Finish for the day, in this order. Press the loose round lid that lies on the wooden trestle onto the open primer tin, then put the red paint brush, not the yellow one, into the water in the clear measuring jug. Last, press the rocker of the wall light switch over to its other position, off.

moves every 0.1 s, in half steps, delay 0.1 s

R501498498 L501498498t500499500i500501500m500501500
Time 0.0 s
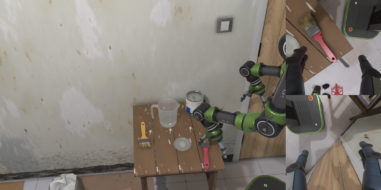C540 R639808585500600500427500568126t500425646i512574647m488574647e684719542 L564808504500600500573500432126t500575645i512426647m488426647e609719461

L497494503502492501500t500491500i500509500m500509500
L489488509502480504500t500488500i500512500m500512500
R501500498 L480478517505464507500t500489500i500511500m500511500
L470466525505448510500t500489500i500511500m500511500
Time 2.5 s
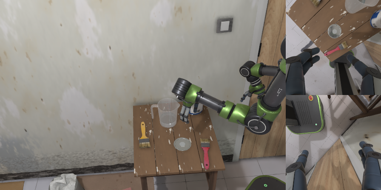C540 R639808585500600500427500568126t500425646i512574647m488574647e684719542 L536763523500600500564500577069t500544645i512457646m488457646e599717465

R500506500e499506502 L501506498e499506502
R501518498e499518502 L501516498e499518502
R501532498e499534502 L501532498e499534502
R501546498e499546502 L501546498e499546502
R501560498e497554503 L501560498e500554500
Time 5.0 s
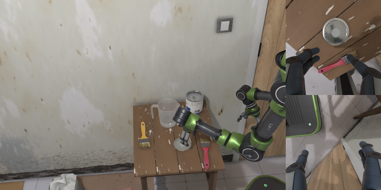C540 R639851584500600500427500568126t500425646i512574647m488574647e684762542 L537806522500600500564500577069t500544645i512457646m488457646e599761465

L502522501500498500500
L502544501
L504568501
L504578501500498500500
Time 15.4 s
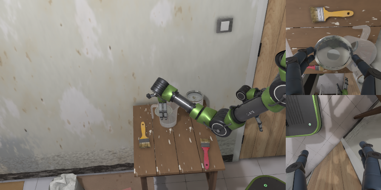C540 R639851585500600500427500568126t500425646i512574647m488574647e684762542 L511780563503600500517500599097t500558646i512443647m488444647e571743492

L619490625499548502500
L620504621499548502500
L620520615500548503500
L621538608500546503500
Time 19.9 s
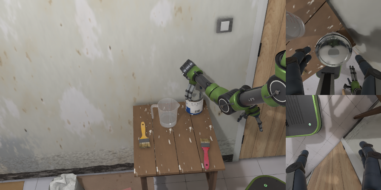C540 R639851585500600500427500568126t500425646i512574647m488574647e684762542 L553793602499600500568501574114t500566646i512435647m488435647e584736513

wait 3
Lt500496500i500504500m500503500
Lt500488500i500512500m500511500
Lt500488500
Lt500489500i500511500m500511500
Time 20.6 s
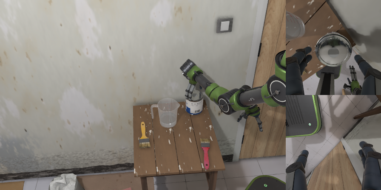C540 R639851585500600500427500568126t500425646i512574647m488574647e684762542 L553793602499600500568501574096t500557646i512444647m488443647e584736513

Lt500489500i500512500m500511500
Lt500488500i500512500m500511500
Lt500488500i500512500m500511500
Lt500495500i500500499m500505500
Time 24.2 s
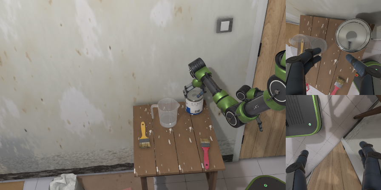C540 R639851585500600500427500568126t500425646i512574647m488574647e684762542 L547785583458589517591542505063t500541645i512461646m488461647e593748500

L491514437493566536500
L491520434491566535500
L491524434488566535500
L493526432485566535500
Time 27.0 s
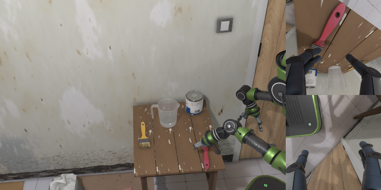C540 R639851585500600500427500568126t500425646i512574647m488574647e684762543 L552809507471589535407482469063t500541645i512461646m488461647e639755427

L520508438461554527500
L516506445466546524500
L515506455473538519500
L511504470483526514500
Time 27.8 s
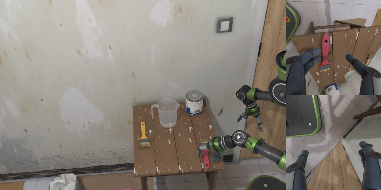C540 R639851585500600500427500568126t500425646i512574647m488574647e684762543 L555810496465591523408463508063t500541645i512461646m488461647e649749421

hold
hold
hold
L502500501
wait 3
L501508498495500493500t500496500i500504500m500504500
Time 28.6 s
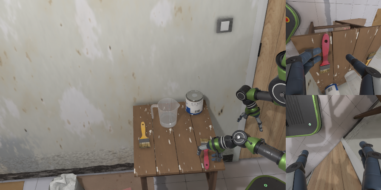C540 R639851585500600500427500568126t500425646i512574647m488574647e684762543 L555811496465591523408463507063t500541645i512461646m488461647e649750420

L501518498491500486500t500495500i500505500m500505500
L501528498484500478500t500495500m500505500
L501536498480500472500i500502500m500502500
L500542500478498467500t500487498i500509499m500510498
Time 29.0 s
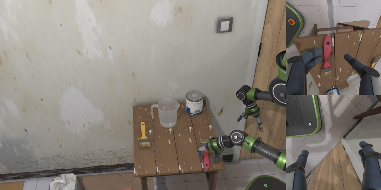C540 R639851585500600500427500568126t500425646i512574647m488574647e684762543 L555815496476596515404474510053t500536645i512465646m488465647e647752424

L500544500478498465500t500495500i500503500m500504500
L500540500478500467500t500488497i500510498m500510498
L503536500481500470500t500505501i500497501m500497501
L503530500484500476500
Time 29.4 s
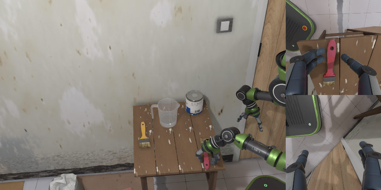C540 R639851585500600500427500568126t500425646i512574647m488574647e684762543 L555821496491600505401491511037t500526644i512472645m488473646e640757433

L501526498489500482500
L500516500494500489500
hold
hold
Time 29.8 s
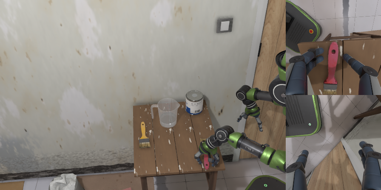C540 R639851585500600500427500568126t500425646i512574647m488574647e684762543 L556825496500600500401500511049t500534645i512467647m488468647e637758436

hold
hold
L501502498
hold
L501504498
hold
Lm500499500
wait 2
Lt500492500i500509500m500509500
Lt500488500i500512500m500512500
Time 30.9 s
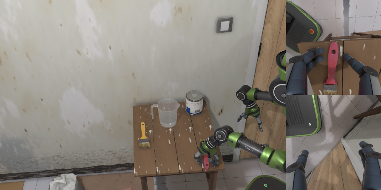C540 R639851585500600500427500568126t500425646i512574647m488574647e684762543 L556825496500600500401500511049t500534645i512467647m488467647e637758436

Lt500488500i500512500m500512500
Lt500488500i500513500m500512500
Lt500491500i500512500m500511500
L504504498498500499500t500495498i500503499m500503499
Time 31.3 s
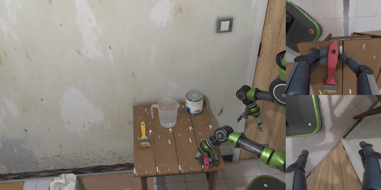C540 R639851585500600500427500568126t500425646i512574647m488574647e684762543 L555825496499600500401499511025t500523646i512480647m488481647e637758436

hold
hold
L504502498
L504502498
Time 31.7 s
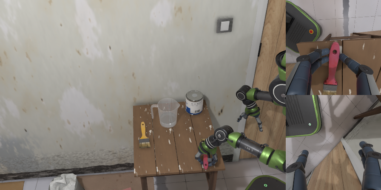C540 R639851585500600500427500568126t500425646i512574647m488574647e684762543 L555825496499600500401499511024t500523645i512482646m488482646e637758437

hold
hold
hold
Lt500495499i500502499m500503499
Lt500494499i500503499m500504499
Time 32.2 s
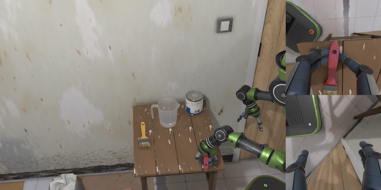C540 R639851585500600500427500568126t500425646i512574647m488574647e684762543 L556825496500600500401500511023t500522645i512481646m488481646e637758437

Lt500493499m500505499
Lt500493498i500504499m500506498
Lt500492498i500505499m500507498
Lt500491497i500506498
Lt500490497i500507498m500508497
Lm500509497
L501500498t500489497i500508498m500510497
Lt500488496
hold
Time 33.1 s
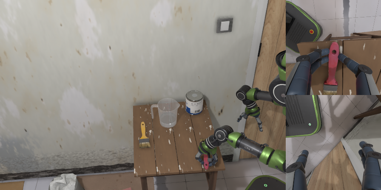C540 R639851585500600500427500568126t500425646i512574647m488574647e684762543 L555825496500600499401500511021t500520645i512482646m488482646e637758437

Lt500486495i500510497m500512496
hold
Lt500485495i500511496m500513496
Lt500484494i500512496m500514495
hold
L501496498t500483493i500513495m500515494
L500476503501496498500
L498454509504492495500t500481493i500514495m500516494
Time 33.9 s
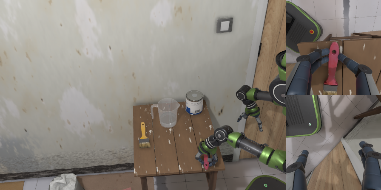C540 R639851585500600500427500568126t500425646i512574647m488574647e684762543 L556824496500600499401500511020t500519644i512482646m488482646e637758437

L492444522509482489500
L487446534516472482500t500480491i500515494m500518493
L483452544520464477500
L482456548521462476500t500478490i500517493m500519492
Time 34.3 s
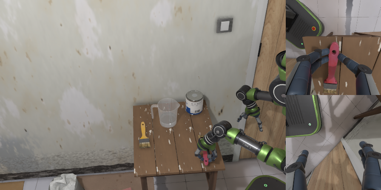C540 R639851585500600500427500568126t500425646i512574647m488574647e684762543 L554817499506600505400506501020t500519644i512482646m488482646e633760441

L481460550521460476500
L481460550521460473500t500477490i500518493m500521492
L484460549521460473500
L484460549521460473500t500476489i500519492m500521491
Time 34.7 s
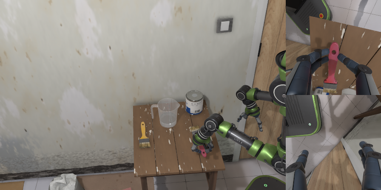C540 R639851585500600500427500568126t500425646i512574647m488574647e684762543 L551811508517597519404521481019t500519644i512482646m488482646e625762448

L484460549521460473500
L482458548521460473500
L482456548519462472500
L479456548519462472500
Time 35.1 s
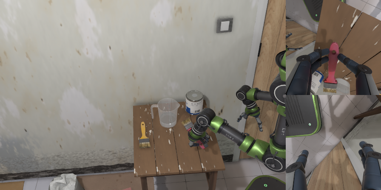C540 R639851585500600500427500568126t500425646i512574647m488574647e684762543 L549804516525590535414537464019t500519644i512482646m488482646e618763454

L479454548519462472500
L479454548519462472500
L481454547519462472500
L481454547521462470500
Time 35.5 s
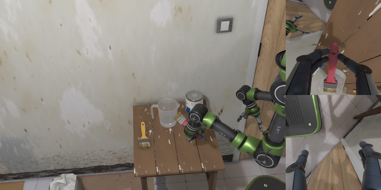C540 R639851585500600500427500568126t500425646i512574647m488574647e684762543 L545797524529582550430554452019t500519644i512482646m488482646e610762459

L481454547519462469500
L478456547519462469500
L478456547518462470500
L478454547518462470500
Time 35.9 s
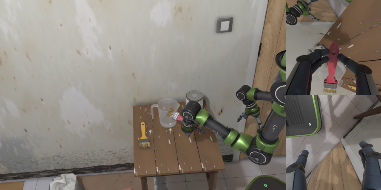C540 R639851585500600500427500568126t500425646i512574647m488574647e684762543 L541789533530569566455571446019t500519644i512482646m488482646e604762463

L479452545516462469500
L479452545518462468500
L479450545518464468500
L477450544518464468500
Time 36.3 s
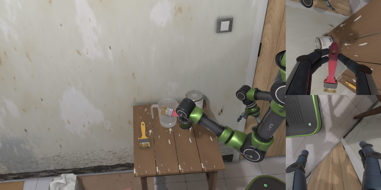C540 R639851585500600500427500568126t500425646i512574647m488574647e684762542 L538782541525558578479582446019t500519644i512482646m488482646e598760466

L476450546516464466500
L477452544515464468500
L484466531510474477500
L493480518506486487500
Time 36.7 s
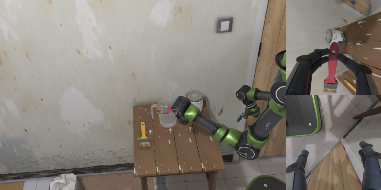C540 R639851585500600500427500568126t500425646i512574647m488574647e684762542 L534775548519548585502587451019t500519644i512482646m488482646e594759468

hold
hold
hold
L501498498t500477490m500522490
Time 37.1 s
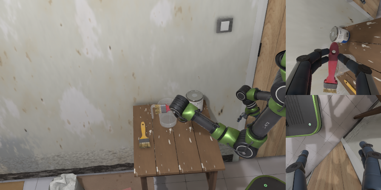C540 R639851585500600500427500568126t500425646i512574647m488574647e684762542 L533773549518546587507588452019t500519644i512482646m488482646e593759468

L498490506504494495500
L490478521508484485500
L481464534511474475500
L476458540512468468500
L474454541513464466500
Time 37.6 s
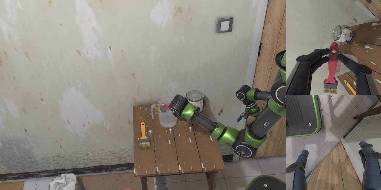C540 R639851585500600500427500568126t500425646i512574647m488574647e684762542 L531770553514541590518588457019t500519644i512483646m488482646e591758470

L476452540513464464500
L477452541513466464500
L477452541514466462500
L477452541513466464500
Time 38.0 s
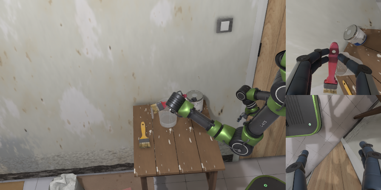C540 R639851585500600500427500568126t500425646i512574647m488574647e684762542 L526762560502532595546584471019t500519644i512483646m488482646e588757472

L477454538513466464500
L477456538512468462500
L476458537513468461500
L476460537513468461500
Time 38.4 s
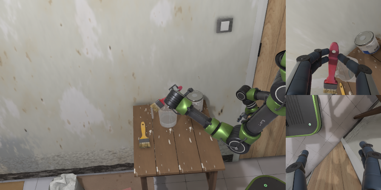C540 R639851585500600500427500568126t500425646i512574647m488574647e684762542 L522755566492527596564575484019t500519644i512483646m488482646e585756474

L476464537513468461500
L477464538513468461500
L477468538511470460500
L478470537511470460500
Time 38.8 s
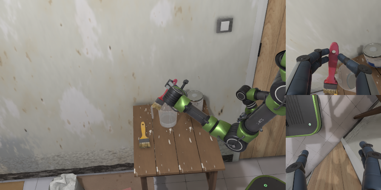C540 R639851585500600500427500568126t500425646i512574647m488574647e684762542 L518750572480524595580560502019t500519644i512483646m488482646e584755476

L477474536511470460500
L478478534511470460500
L478482534511470460500
L478486534511470460500
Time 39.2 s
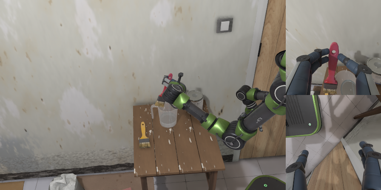C540 R639851585500600500427500568126t500425646i512574647m488574647e684762542 L513745579469524592590537521019t500519644i512483646m488482646e582754478

L480490533513472458500
L481494531513472458500
L482498530511474460500
L483500525509476465500
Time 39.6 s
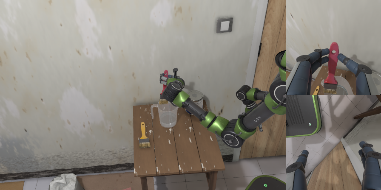C540 R639851585500600500427500568126t500425646i512574647m488574647e684762542 L509745584461527588592514537019t500519644i512483646m488482646e582753480

L486502519507480471500
L489502512506486481500
L495500506504492490500
L499498502
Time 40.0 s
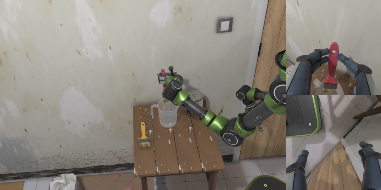C540 R639851585500600500427500568126t500425646i512574647m488574647e684762542 L507745587457529585589501545019t500519644i512483646m488482646e582753481

hold
hold
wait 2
L501520498
L498544499
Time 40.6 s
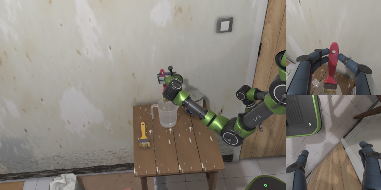C540 R639851585500600500427500568126t500425646i512574647m488574647e684762542 L507746587456529585589500546019t500519644i512483646m488482646e582753481

L498576499
L500596497498500499500
L502608494
L504610493497500497500
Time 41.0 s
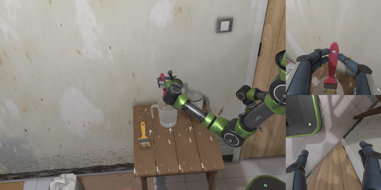C540 R639851585500600500427500568126t500425646i512574647m488574647e684762542 L507757587456529585589500546019t500519644i512483646m488482646e584754480

L505606494495500496500
L504600495494500498500
L503584497494500498500
L504566498
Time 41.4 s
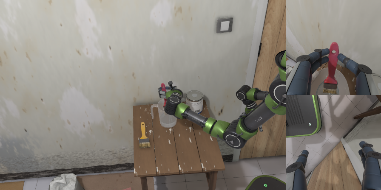C540 R639851585500600500427500568126t500425646i512574647m488574647e684762542 L507776586457532584589500546019t500519644i512483646m488482646e584754479

L504548498496500499500
L503538500
L501530498
L500528500498500499500
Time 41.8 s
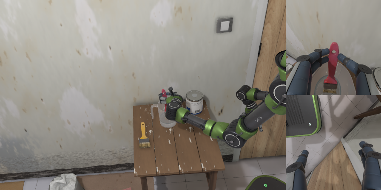C540 R639851585500600500427500568126t500425646i512574647m488574647e684762542 L507783586457534584589500546019t500519644i512483646m488482646e584754480

hold
L501510498
hold
hold
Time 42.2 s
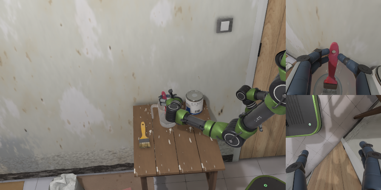C540 R639851585500600500427500568126t500425646i512574647m488574647e684762542 L507786586457534584589500546019t500519644i512483646m488482646e583753480

hold
L501498498
Lt500488496i500510496m500512495
Lt500499500i500501500m500501500
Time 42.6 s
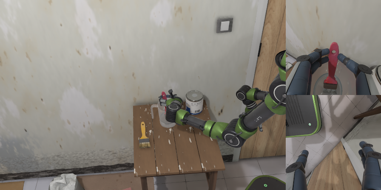C540 R639851585500600500427500568126t500425646i512574647m488574647e684762542 L507786586457535584589500546019t500519644i512483646m488482646e583753480

Lt500501500i500499500m500499500
Lt500502500i500497500m500497500
Lt500503500i500496500m500497500
Lt500508500i500491500m500491500
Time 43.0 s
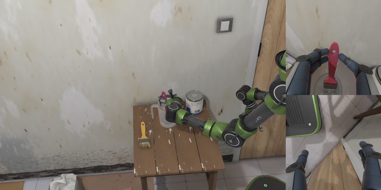C540 R639851585500600500427500568126t500425646i512574647m488574647e684762542 L507786586457535584589500546024t500522645i512480646m488480646e583753480

Lt500512500i500489500m500489500
Lt500509500
Li500494500
hold
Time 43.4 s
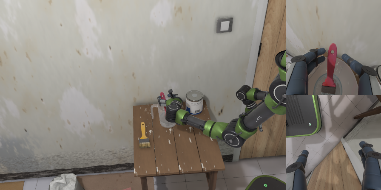C540 R639851585500600500427500568126t500425646i512574647m488574647e684762542 L507786586457535584589500546045t500532645i512470646m488470646e583753480

Lt500501501i500499501
hold
hold
L510478482
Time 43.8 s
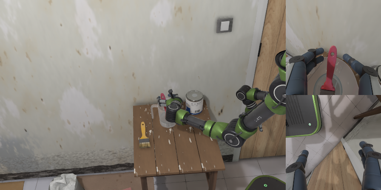C540 R639851585500600500427500568126t500425646i512574647m488574647e684762542 L507786586457535584589500546048t500534646i512468647m488468646e583753480

L523454470
L549424474500506500500
L572404491500510500500
L593390515500516500500
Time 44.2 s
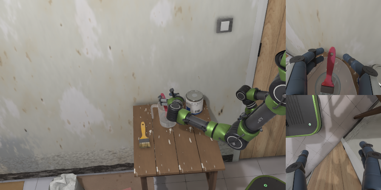C540 R639851585500600500427500568126t500425646i512574647m488574647e684762542 L511779583458535584590500544048t500534646i512468647m488468646e589756476

L606386534500520500500
L615384545500520500500
L621384550500520500500
L624384550498520499500
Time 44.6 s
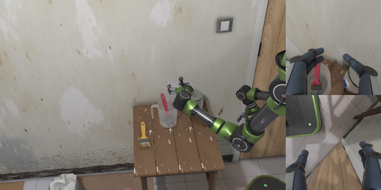C540 R639851585500600500427500568126t500425646i512574647m488574647e684762542 L528761588467535587593500536048t500534646i512468647m488468646e593757477

L625384548498520499500
L622382546498520499500
L621384544500520500500
L620384541500520500500
